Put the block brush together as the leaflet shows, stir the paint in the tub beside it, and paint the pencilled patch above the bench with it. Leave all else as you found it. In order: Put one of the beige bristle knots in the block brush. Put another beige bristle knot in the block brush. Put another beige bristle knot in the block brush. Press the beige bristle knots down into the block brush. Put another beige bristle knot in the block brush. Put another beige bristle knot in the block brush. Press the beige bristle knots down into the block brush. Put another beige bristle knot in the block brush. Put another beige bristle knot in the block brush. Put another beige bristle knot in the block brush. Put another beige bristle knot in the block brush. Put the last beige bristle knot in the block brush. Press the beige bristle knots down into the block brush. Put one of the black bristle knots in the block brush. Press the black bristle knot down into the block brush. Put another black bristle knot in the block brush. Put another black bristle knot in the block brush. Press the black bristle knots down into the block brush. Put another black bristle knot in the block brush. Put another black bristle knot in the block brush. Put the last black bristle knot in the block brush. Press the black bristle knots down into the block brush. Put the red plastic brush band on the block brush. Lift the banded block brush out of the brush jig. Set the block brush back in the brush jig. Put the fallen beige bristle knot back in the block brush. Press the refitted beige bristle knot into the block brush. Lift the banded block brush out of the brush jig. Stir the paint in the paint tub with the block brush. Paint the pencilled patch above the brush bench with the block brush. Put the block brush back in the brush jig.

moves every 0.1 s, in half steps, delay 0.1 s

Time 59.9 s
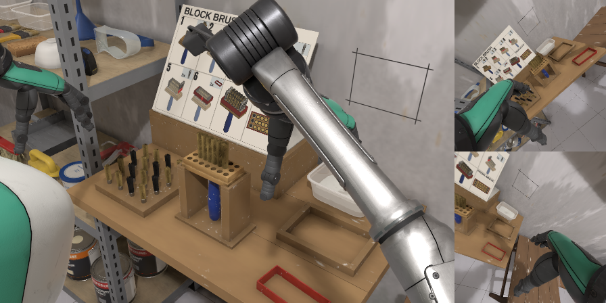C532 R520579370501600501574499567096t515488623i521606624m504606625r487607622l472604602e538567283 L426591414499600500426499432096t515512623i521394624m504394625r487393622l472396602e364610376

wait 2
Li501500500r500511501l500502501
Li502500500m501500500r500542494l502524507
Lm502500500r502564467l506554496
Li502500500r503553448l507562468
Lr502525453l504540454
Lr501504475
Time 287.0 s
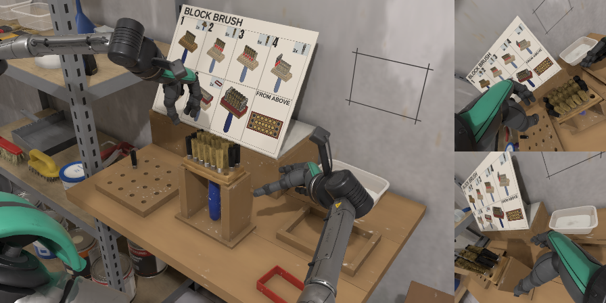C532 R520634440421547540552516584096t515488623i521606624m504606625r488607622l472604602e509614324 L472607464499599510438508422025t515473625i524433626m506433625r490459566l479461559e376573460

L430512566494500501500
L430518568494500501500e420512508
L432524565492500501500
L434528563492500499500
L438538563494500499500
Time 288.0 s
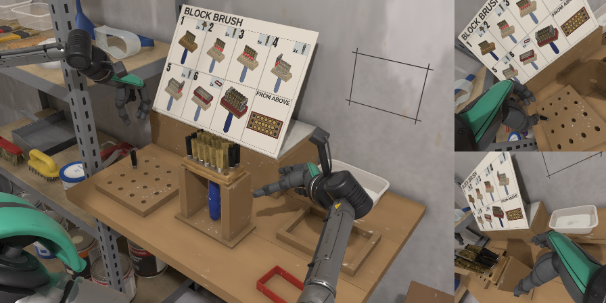C532 R520634440421547540552517584096t515488623i521606624m504606625r487607622l472604602e509615324 L440627495499600500438500422025t515473625i524433626m506433625r490459566l479461559e341584462

L477574527
L484572518
L491566509
L495556505
L498546500
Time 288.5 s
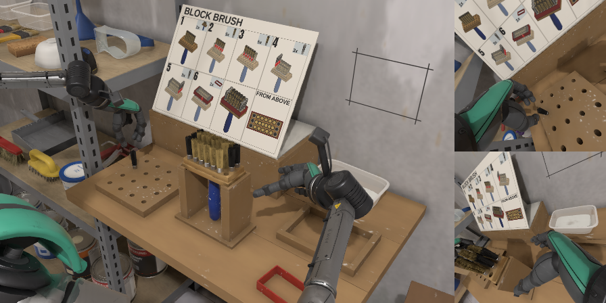C532 R520634440421547540552517584096t515488623i521606624m504606625r488607622l472604602e509615324 L435647501499600500438499422025t515473625i524433626m506433625r490459566l479461559e337590461

L500538498
L502526500
L500516500
L500506500
hold
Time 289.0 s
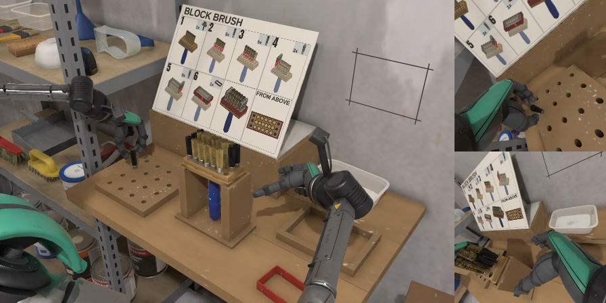C532 R520634440421547540552517584096t515488623i521606624m504606625r488607622l472604602e509615324 L435653501499600500438499422025t515473625i524433626m506433625r490459566l479461560e337593461

hold
Lt500496500i500504500m500502500
Lt500494500i500506500m500504500
Li500506500m500504500
Lt500495500i500506500m500504500
Lt500495500i500506500m500504500
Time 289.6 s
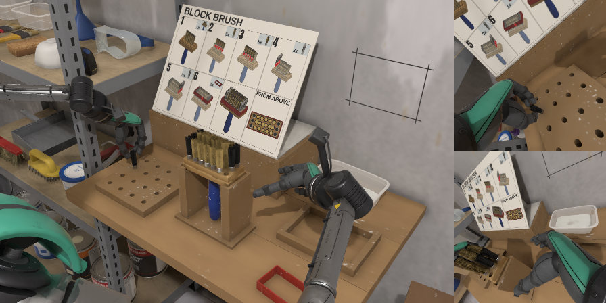C532 R520634440421547540552517584096t515488623i521606624m504606625r488607622l472604602e509615324 L435653501499600500438500422015t515468625i524439626m506436625r490459566l479461559e337593461

Lt500495500i500506500m500504500
Lt500495499i500507499m500505500
Lt501500499i499501499m500505500
Lm500505500
Lt501500500m500505500
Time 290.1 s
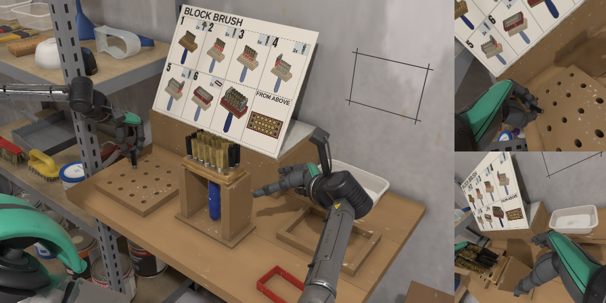C532 R520634440421547540552517584096t515488623i521606624m504606625r488607622l472604602e509615324 L435653501499600500438500422008t514466625i524443626m506443625r490459566l479461559e337593461

Lt500498500i500502500m500499500
Lt500493498i500505499m500500499l500500499
Lt500490497i499506498m500501498r500500497l500500497
Li499505498m500503498l501500497
Lt501492498i499505498m500504499r500500497
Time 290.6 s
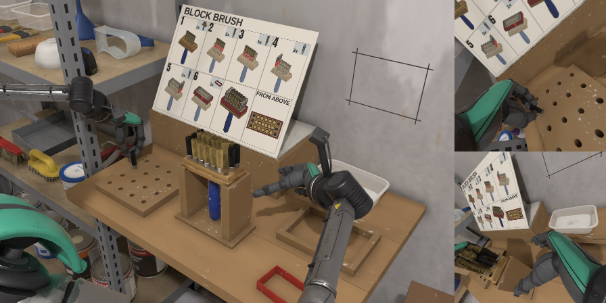C532 R520634440421547540552517584096t515488623i521606624m504606625r488607622l472604602e509615324 L435653501499600500438500422006t514465624i524444626m506444625r490459563l479461557e337593461

L500496498r500500497l501499498
L500490498l500500498
L500484498r500500497l500500498
L500472498t501491497r500500497l500500498
L500460498i498506498l500499498e498480500
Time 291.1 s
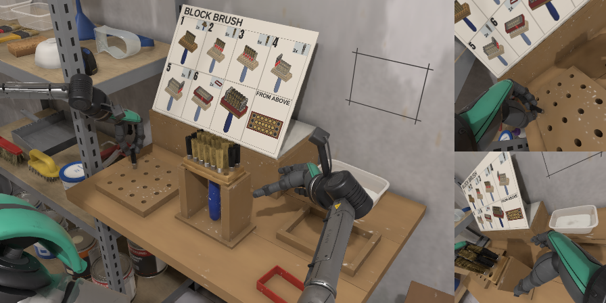C532 R520634440421547540552517584096t515488623i521606624m504606625r488607622l472604602e509615324 L435650501499600500438500422005t514465624i524444625m506445625r490459560l479461554e337592461

L501448496r500499497l500499498
L503440494m500504498l500499498
L504432487
L508426481t502490497r500499499l500499499
L512424470
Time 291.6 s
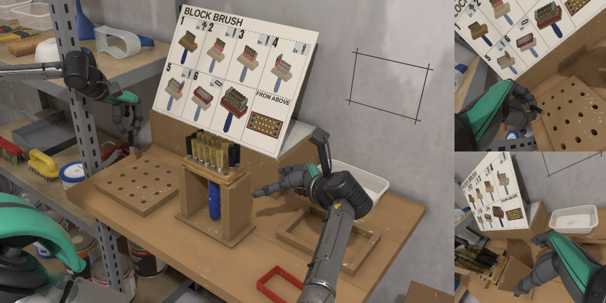C532 R520634440421547540552517584096t515488623i521606624m504606625r487607622l472604602e509615324 L436636499499600500438500422005t514465624i524444625m506445625r490459557l479459552e337588461

L519422463t502489497r499499499
L527424456i499507498r499499499e523470505
L532426451
L537432445502500500500
L541440440504500501500m500504498
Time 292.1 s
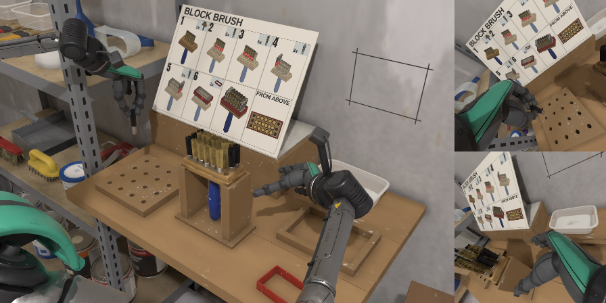C532 R520634440421547540552517584096t515488623i521606624m504606625r487607622l472604602e508614324 L443615486499600501438500422005t515464624i525444626m506445625r490457556l478459551e343580462

L546444435506500501500
L550448433e557470505
L551452431504500499500
L553458428506500501500
L559458426506500499500
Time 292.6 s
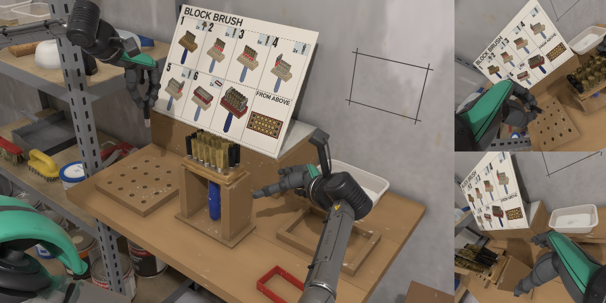C532 R520634440421547540552517584096t515488623i521606624m504606625r487607622l472604602e509616324 L455603471499600505438504422005t515464624i525444626m507445625r490457556l478459551e354574463

L563466423506500499500
L563472427506500499500e580468481
Re498498502 L561480429506500501500
L562488431504500501500
L564490433506500499500
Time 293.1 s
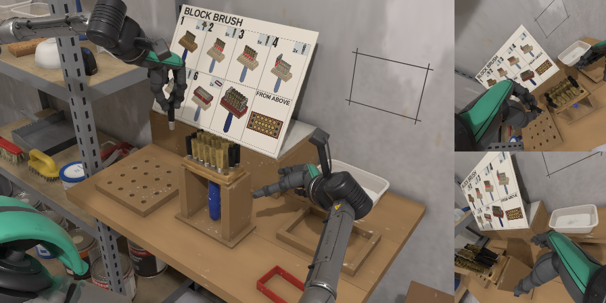C532 R520633440421547540552516584096t515488623i521606624m504606625r488607622l472604602e509615324 L473594450499599511438508422005t515464624i525444626m507445625r490457556l478459551e379564457

L566506437
L571506442506500499500
L568516447506500499500
L562524451506500499500
L552538465
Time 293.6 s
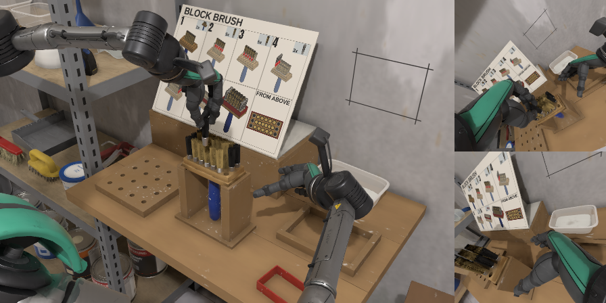C532 R520634440421547540552517584096t515488623i521606624m504606625r488607622l472604602e509615324 L489597436498599515438511422005t515464624i525444626m507445625r490457556l478459551e395564449

L540546481504500497500
L524552497504500497500
L511552509504500499500e506518499
L504540516
L500526518
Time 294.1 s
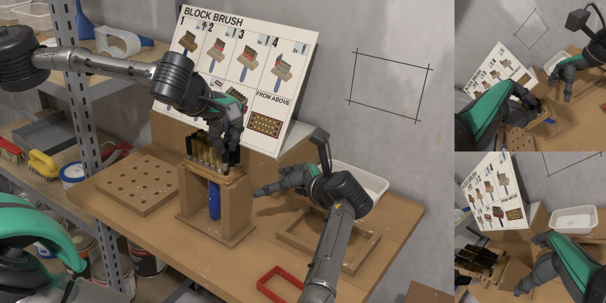C532 R520634440421547540552516584096t515488623i521606624m504606625r488607622l472604602e508614324 L497610434498598519438514422005t515464624i525444626m507445625r490457556l478459551e404569444

L500518514
L499510510
hold
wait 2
L500498500
hold
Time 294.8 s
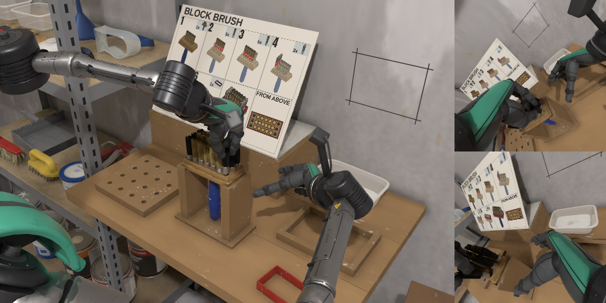C532 R520634440421547540552517584096t515488623i521606624m504606625r488607622l472604602e508615324 L497613437499598519438514422005t515464624i525444626m507445625r490457556l478459551e403571445

L500500502
L501500504
L501504504
L498508502
L498510502
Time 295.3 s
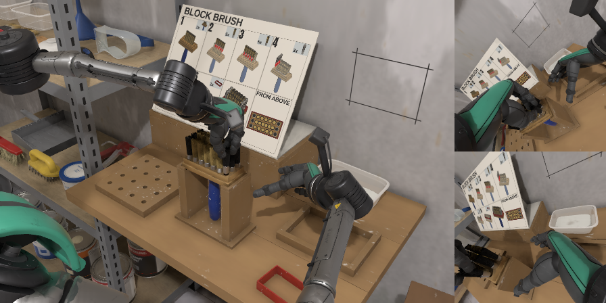C532 R520634440421547540552517584096t515488623i521606624m504606625r488607622l472604602e508615324 L497614437498598519438514422005t515464624i525444626m507445625r490457556l478459551e403571445

L500508502
L500506502
L500506502
hold
hold
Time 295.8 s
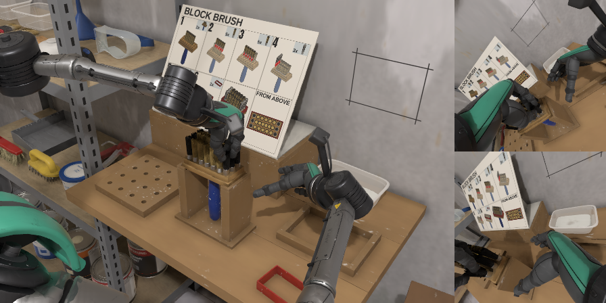C532 R520634440421547540552517584096t515488623i521606624m504606625r488607622l472604602e508615324 L497616438499598519438514423005t515464624i525444626m507445625r490457556l478459551e403572446

hold
L500502500
L500504500
hold
hold
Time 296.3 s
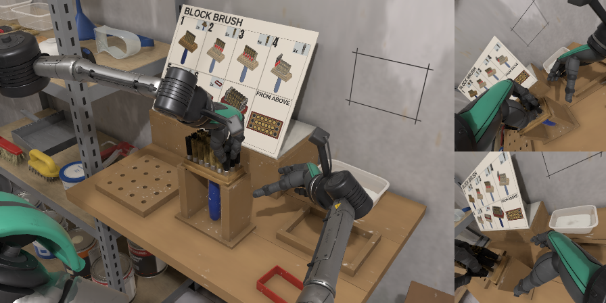C532 R520634440421547540552517584096t515488623i521606624m504606625r488607622l472604602e508615324 L497616438499598519438514422005t515464624i525444626m507445625r490457556l478459551e403573446

Lt501492498i498505498m499503499
Lt500497499i499502499m500501499
Lt500501500i500499500m500499500
L498502500t500501500i500499500m501498500
Lt500502500i500498500m500497500
Lt500502500i500498500m500497500
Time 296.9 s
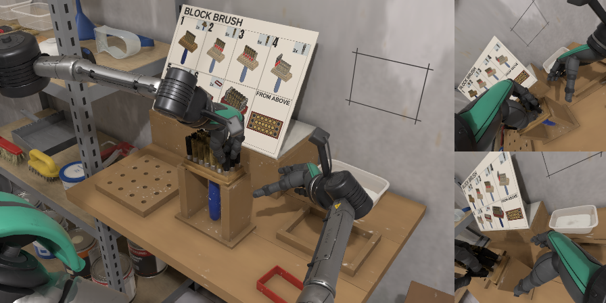C532 R520634440421547540552517584096t515488623i521606624m504606625r488607622l472604602e508615324 L497616438499598519438514423008t515466624i524442626m507445624r490457556l478459551e403573446

Li500498500
Lm500497501
Lt500499500
L500496500m501496502
L500490500
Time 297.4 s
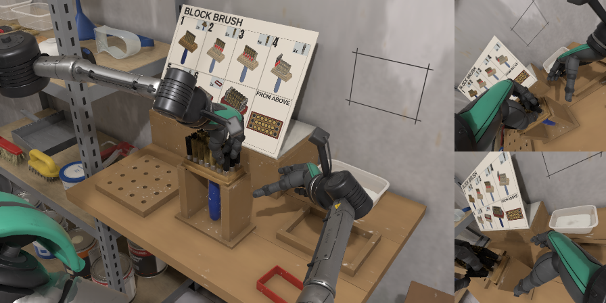C532 R520634440421547540552517584096t515488623i521606624m504606625r488607622l472604602e508615324 L497616438499598519438514423011t515468624i524440626m506443624r490457556l478459551e403573446

L500482498
L500476498i500499500m500499500r500500503l500500502
L500482498m499500500r500501504l500501503
Lr500502507l501502506
Li499500500l501502505
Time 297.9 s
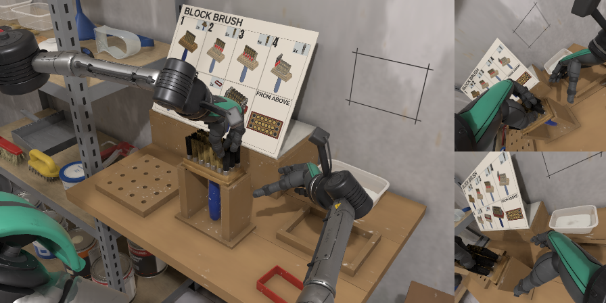C532 R520634440421547540552517584096t515488623i521606624m504606625r487607622l472604602e508615324 L497612438499598519438514422012t515467624i524439626m506440626r490459560l478460554e403571445

Lr500500503l500500503
L500498500r500500502l500500502
L500494498r500500502l500500502
L500490498t500497500i500504500m500503500r500501503
L508492501497500504500t500495500i500506500m500506500
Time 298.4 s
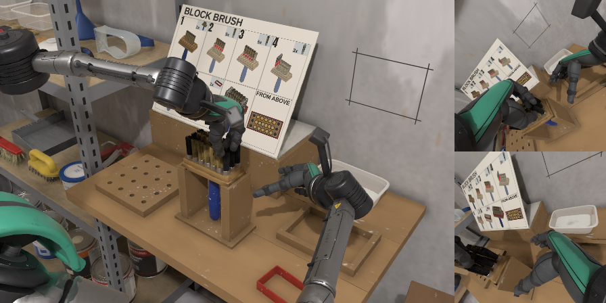C532 R520634440421547540552517584096t515488623i521606624m504606625r488607622l472604602e508615324 L497612438499598519438514422012t515467624i523440626m506440626r490459565l478461559e403571445

L514498502491498511500t500495500i500507500
L512502500t500495500i500507500m500506500
L504504499496500503500t500495500m500505500
L500508500t500495500
L498512502t501496499i499504499m500503499r500500499e498498502
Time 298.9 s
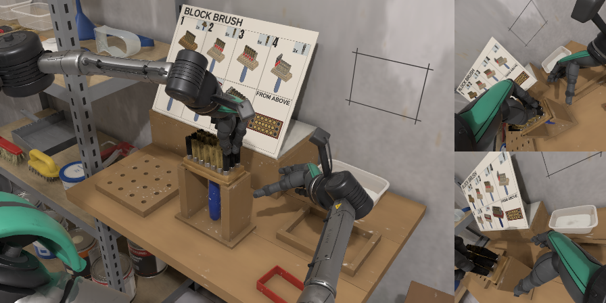C532 R520634440421547540552517584096t515488623i521606624m504606625r487607622l472604602e508615324 L499612438493599514438507422000t515460625i524448626m506448626r490460566l478461559e406571443

L498520502t501494498i499504498m500504498r500500498l501500499
L498524500t501492497i499504498r500500497l501500498
L498524500t501489496i499505498m499504498r500500497l501500497
Lt501488496i499505498r500500497
Lr500500497l500500498
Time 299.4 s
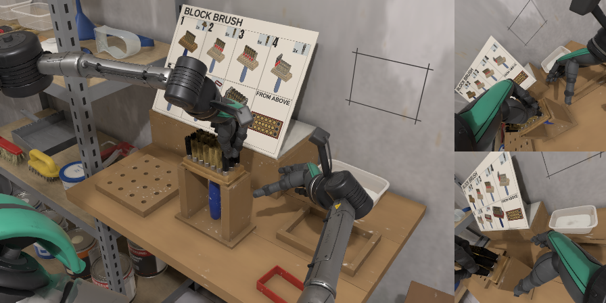C532 R520634439421547540552516584096t515488623i521606624m504606625r488607622l472604602e509615324 L499614438494599515438508422000t515458624i524450625m506453622r490460563l479461557e406572443

Lr500500497l500500498
Lr500500497l500500498
Lr500499497l500499498
L496512501r500499497l500499498
L496496501l500499498
L497482504r500499498l500499498
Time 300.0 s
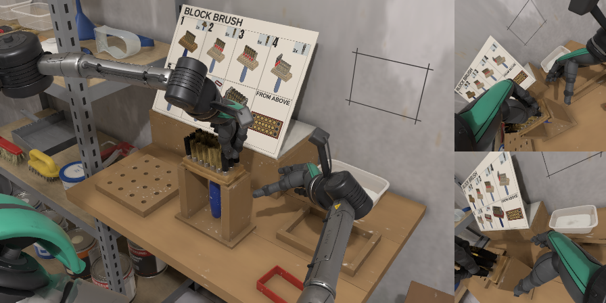C532 R520634440421547540552517584096t515488623i521606624m504606625r488607622l472604602e509615324 L499614437494599515438508422000t516457624i524450625m505454621r490459558l479460553e406571443

L508482517
L517490524r500499499l500499499
L514504516m500503499r500499499
L507512505r500499499
L502522500r500498499
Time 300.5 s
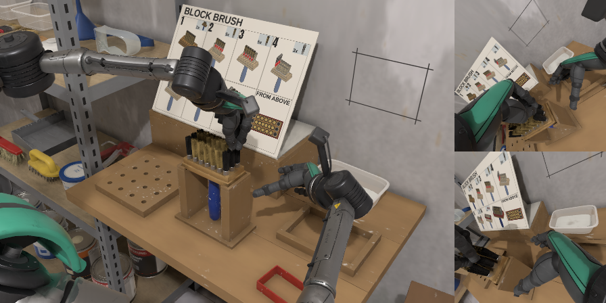C532 R520634440421547540552517584096t515488623i521606624m504606625r488607622l472604602e509615324 L501613441493599514438507422000t516457624i524450625m505453623r490458556l478458551e407572442

L500526500m500502499
L500520500
hold
hold
hold
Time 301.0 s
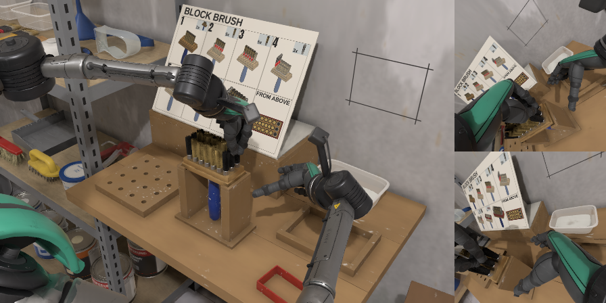C532 R520634439421547540552516584096t515488623i521606624m504606625r487607622l472604602e509615324 L502615441494599515438508422000t516457624i524450625m505455621r490457556l478458551e407573442

L498514500
hold
hold
L498518500
L496522501
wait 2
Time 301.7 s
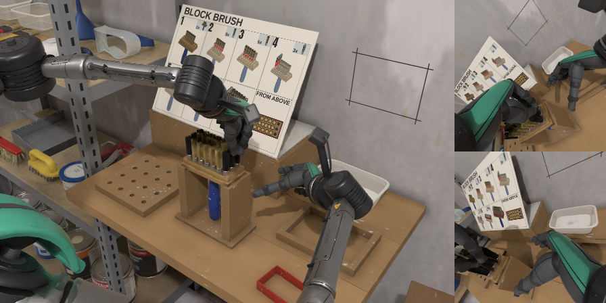C532 R520634440421547540552516584096t515488623i521606624m504606625r488607622l472604602e509615324 L502615441494599515438508422000t516457624i524450625m505455621r490457556l478458551e407573442

L496500501
L496480503e498484498
L508478517
L518486526
L514504516
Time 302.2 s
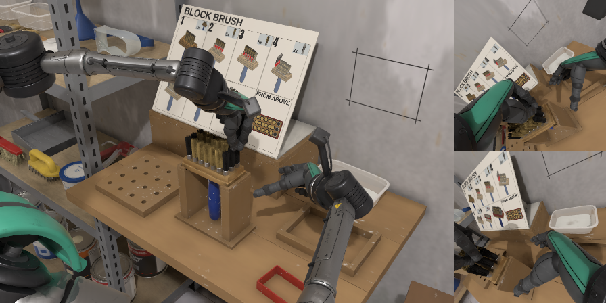C532 R520634440421547540552517584096t515488623i521606624m504606625r488607622l472604602e508615324 L502612443494599514438507422000t516457624i524450625m505453623r490457556l478458551e407571441

L507512507
L502522502
L500528500
L498524498
hold
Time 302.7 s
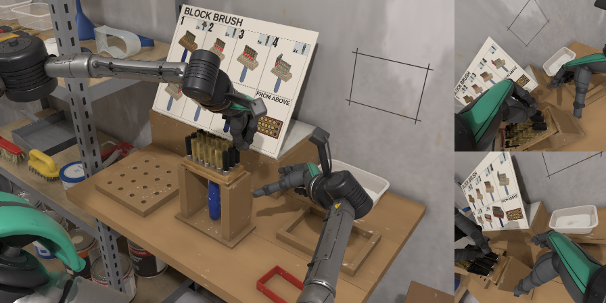C532 R520634440421547540552516584096t515488623i521606624m504606625r488607622l472604602e508615324 L504615445494599515438508422000t516457624i524450625m505455621r490457556l478458551e408573441

hold
hold
hold
hold
R506498481492502487500t500504501i500495501m500495500r500495500l500497502 L498484500
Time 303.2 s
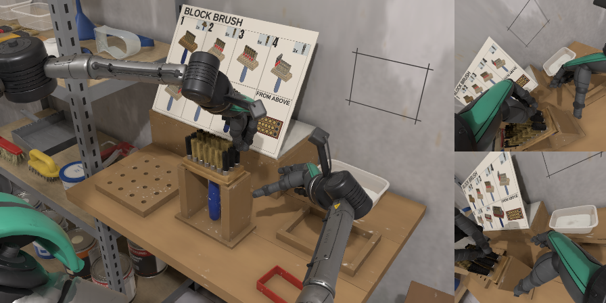C532 R520634440421547540552516584096t515488623i521606624m504606625r488607622l472604602e508615324 L504615445494599515438508422000t516457624i524450625m505455621r490457556l478458551e408573441

R509496459485504476500 L495452505
R511492446482504470500i500495501m500495500r500495500l500497502 L482440516
R507496447482502468500t500503501i500499500m500499500r500496500l500497502 L463452525e465474527
R505498447482504468500t500508502i500496501m500499500 L449466539489504495500
R505504449482504468500t500503500i500498500m500498500 L442474550479506491500
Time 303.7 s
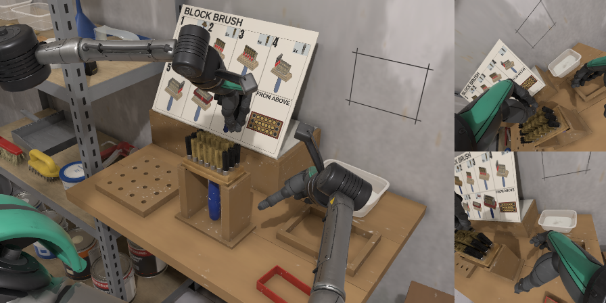C532 R522635427438571533559515579091t515494625i521600626m504601625r488599622l472600605e512608311 L498604449495599512437506422000t516456624i524449625m505453623r490457556l478458551e401569446

R508500453482504468500t500505501i500497501 L435474557472508488500
R506510451482502468500t500511501i500494501m500496500 L431486557470510488500e406520555
R503514449482502470500t500498499i500501499m500499500 L431498557470510486500
R504516451482504470500t500502500i500499500m500499500 L433508555470510486500
R502528453480504470500t500492498i500504499 L433528557468510486500
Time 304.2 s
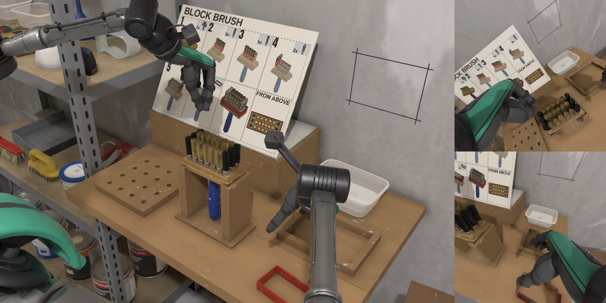C532 R525638413462590522566509575082t515499625i521596626m504598625r488599622l472599605e511600301 L481602463507599486431495428000t516456624i524449625m505453623r490457556l478458551e377575460

R502528457482502468500t500496499 L437538559468510486500
R501534462482502468500 L443554554468510486500e423548514
R499538464482504468500 L451564543470512486500
R500544466480504468500 L464576533470510486500
R500546468482504470500 L477582523470510488500
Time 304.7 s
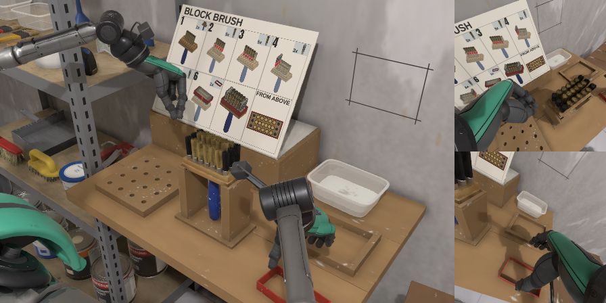C532 R526646403488599508570502572087t515496624i521598626m504598625r488599622l472599605e510598296 L468614474516591461424486437000t516456624i524449625m505453623r490457556l478458551e361586464

R499552474487502479500 L490582513472510488500
R499552480 L499576504474508487500
R498534488497500496500 L506568497476506489500
L507558495481506490500
R498500498500500500500 L506534497489504495500
